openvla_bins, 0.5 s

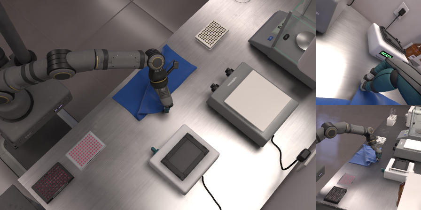R 36 4 1499, 4 38 92, 28 88 -38, 0, tips 12 33 106, 18 42 105, 3 43 106. Camera 2295, 1 -39 -92

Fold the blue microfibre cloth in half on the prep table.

122 116 115 134 154 133 0 128 131 126 128 126 127 128 127 128
